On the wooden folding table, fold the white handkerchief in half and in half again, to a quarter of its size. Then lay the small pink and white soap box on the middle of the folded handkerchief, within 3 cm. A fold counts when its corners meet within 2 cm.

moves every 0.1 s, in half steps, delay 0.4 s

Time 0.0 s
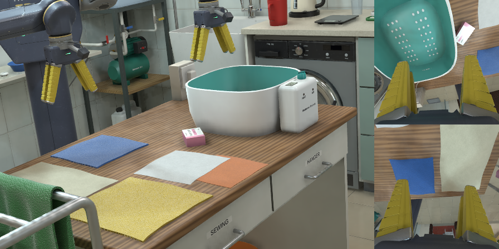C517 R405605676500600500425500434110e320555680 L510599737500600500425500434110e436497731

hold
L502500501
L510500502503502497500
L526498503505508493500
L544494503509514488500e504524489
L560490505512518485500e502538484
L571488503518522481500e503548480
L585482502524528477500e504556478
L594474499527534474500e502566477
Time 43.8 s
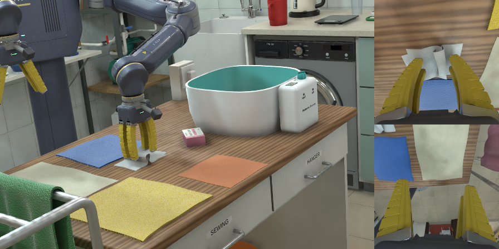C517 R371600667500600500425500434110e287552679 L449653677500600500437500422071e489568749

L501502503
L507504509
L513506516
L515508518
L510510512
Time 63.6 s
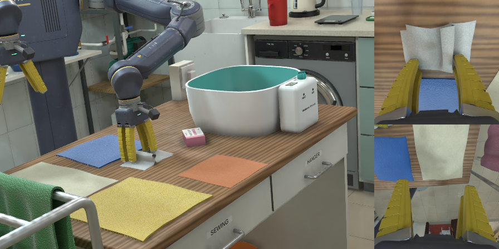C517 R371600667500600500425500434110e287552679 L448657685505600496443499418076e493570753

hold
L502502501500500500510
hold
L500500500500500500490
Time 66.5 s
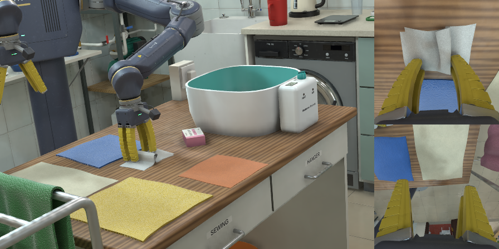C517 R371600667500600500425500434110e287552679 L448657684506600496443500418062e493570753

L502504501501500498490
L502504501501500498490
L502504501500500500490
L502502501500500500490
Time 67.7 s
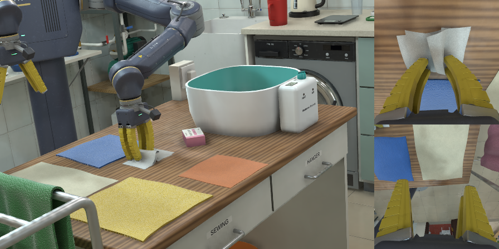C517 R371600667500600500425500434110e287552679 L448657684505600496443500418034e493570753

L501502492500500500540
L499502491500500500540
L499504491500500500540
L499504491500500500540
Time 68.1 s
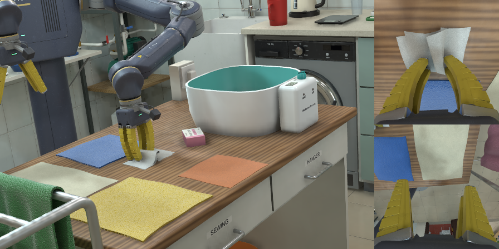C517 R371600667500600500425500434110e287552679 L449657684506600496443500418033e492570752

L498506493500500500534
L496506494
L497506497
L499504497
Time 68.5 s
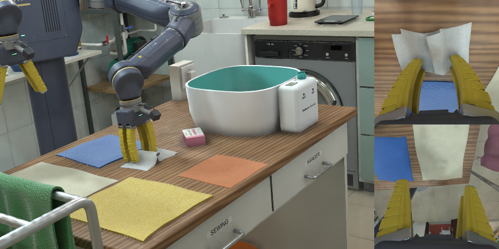C517 R371600667500600500425500434110e287552679 L449657682506600496443500418073e491570752

L500502500
hold
hold
L501490503503500503500
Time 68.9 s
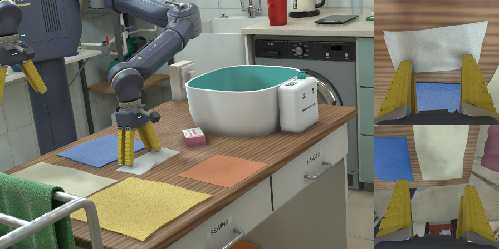C517 R371600667500600500425500434110e287552679 L448658681505600496443500418103e490571751

L502478507504500506500
L504480508505500508500
L504492508505500508500
hold
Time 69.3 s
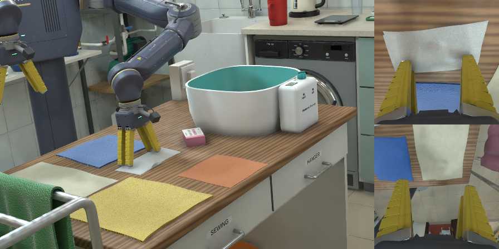C517 R371600667500600500425500434110e287552679 L448657681505600497443500418103e491570751

hold
hold
L500500500500500500483
hold
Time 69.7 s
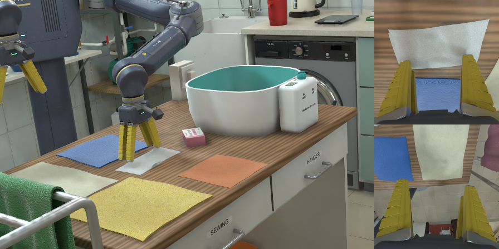C517 R371600667500600500425500434110e287552679 L449655682500600500443500418103e492569752

hold
hold
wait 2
L500506500
L500516500
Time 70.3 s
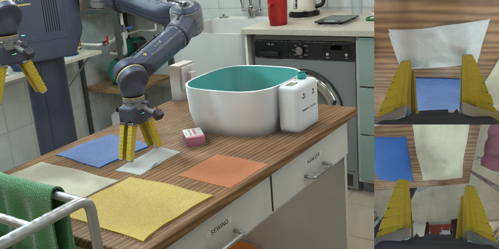C517 R371600667500600500425500434110e287552679 L449655682500600500443500418095e492569752

L500518500500500500482
hold
hold
hold
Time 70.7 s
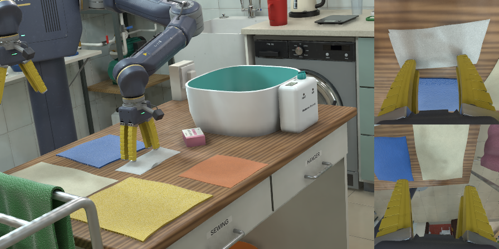C517 R371600667500600500425500434110e287552679 L449656682500600500443500418086e492570752

hold
L500504500500502500496
hold
hold
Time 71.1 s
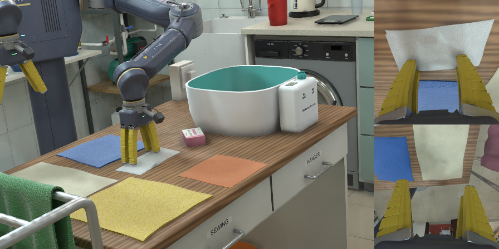C517 R371600667500600500425500434110e287552679 L449657682500600500443500418077e492571752

L499504502500500500490
L499504502500500500490
L499506502501500503490
L499506502501500503490
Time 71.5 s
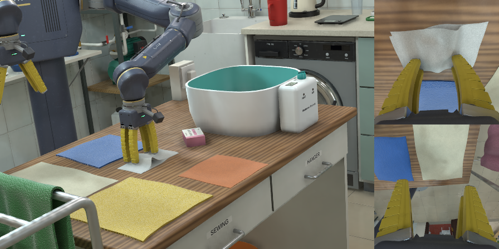C517 R371600667500600500425500434110e287552679 L449657682500600500442500418068e492571752

hold
hold
hold
hold
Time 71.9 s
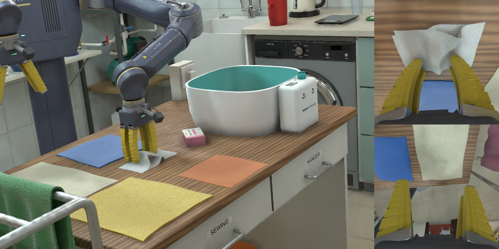C517 R371600667500600500425500434110e287552679 L449657682500600500442500418059e492571752

L500506500500500500490
L500506500500500500490
L497506501500500500490
L499504502500500500490
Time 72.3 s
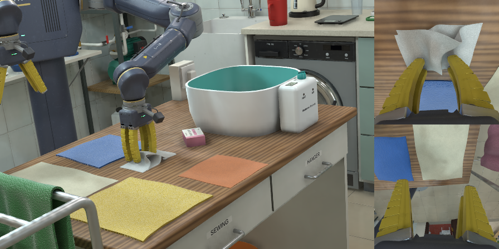C517 R371600667500600500425500434110e287552679 L449657682500600500442500418050e492571752

L499504502502500501490
hold
hold
hold
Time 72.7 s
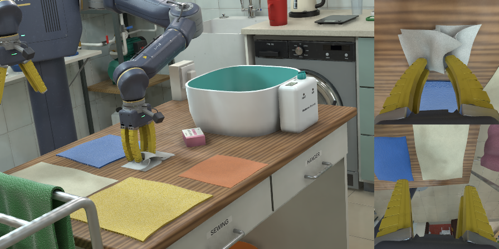C517 R371600667500600500425500434110e287552679 L449657682500600500442500418033e492571752

hold
hold
R500500500500500500460
R500500500500500500460
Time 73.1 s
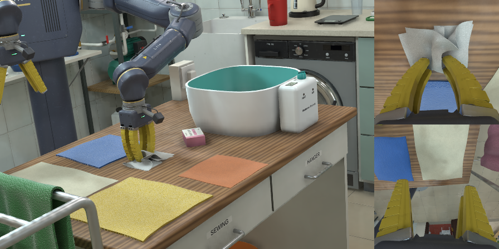C517 R371600667500600500425500434110e287552679 L449657682500600500442500418027e492571752

R500500500500500500460
hold
R500500500500500500460
R500500500500500500460
R500500500500500500460
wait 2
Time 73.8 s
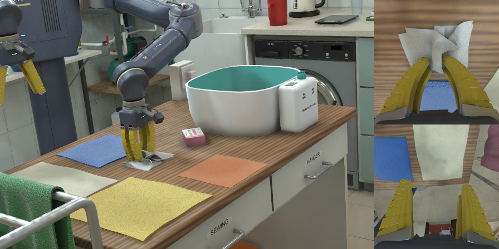C517 R371600667500600500425500434090e287552679 L449657682500600500442500418027e492571752

hold
hold
hold
hold
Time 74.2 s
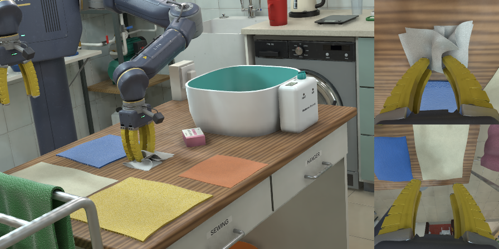C517 R371600667500600500425500434060e287552679 L449657682500600500442500418027e492571752

hold
R500500500500478500516
R500500500500458500533
R500500500500448500500
R500502500500448500540e506526502
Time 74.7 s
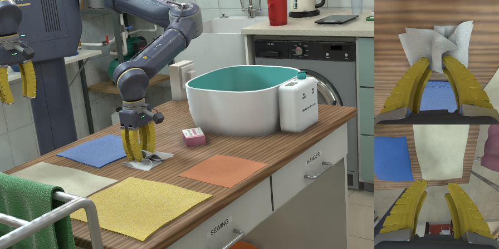C517 R371600667500600500425500434045e287552679 L449657682500600500442500418027e492571752

R500502500500448500540e506528502
R500502500500450500540e506524502
R500500500500450500538e506520502
R500500500500452500500e506518502
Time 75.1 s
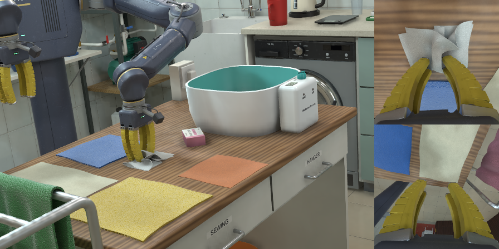C517 R371600667500600500451500413059e287556679 L449657682500600500442500418027e492571752

R500500500500470500500
R502500501500490500500
hold
hold
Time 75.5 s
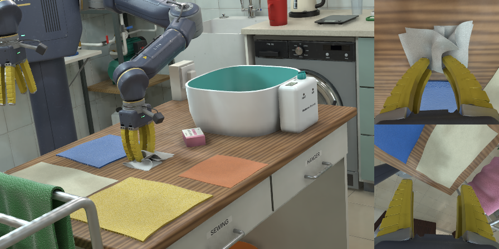C517 R371600667500600500487500401110e288561680 L449657682500600500442500418027e492571752

L500496500
L501490498
L505486498
L508488495
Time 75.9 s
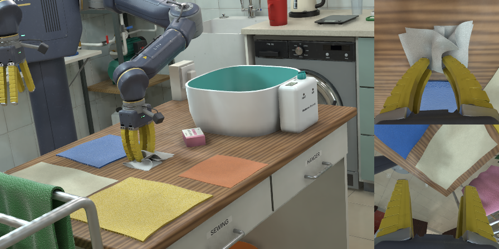C517 R371600667500600500491500400110e288561680 L449657682500600500442500418027e492571752

hold
hold
hold
L500500500500500500473
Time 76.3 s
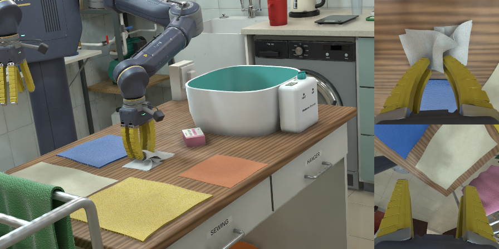C517 R372600667500600500491500400110e288561680 L450655682500600500442500418027e492569752

hold
hold
hold
hold
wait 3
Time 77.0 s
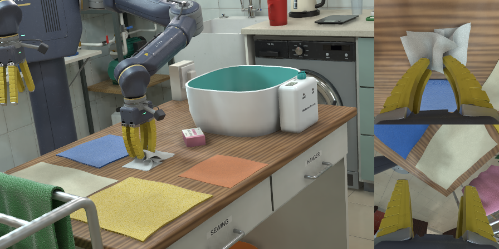C517 R372600667500600500491500400110e288561680 L450655681500600500442500418024e492569752

L500498500
L500480500
L500462500
L500450500
